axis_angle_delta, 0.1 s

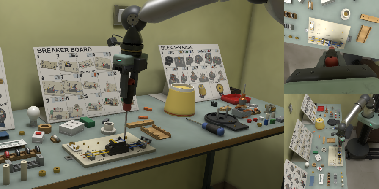R 697 46 201, 0 0 -100, -55 -84 0, 31. Camera 601 1122 500, 5 -96 -27, -99 -7 9

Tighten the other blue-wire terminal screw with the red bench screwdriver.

position: 0.0 -0.1 0.0; rotation: 0.00 0.00 1.00 22.5; gripper: 0.0
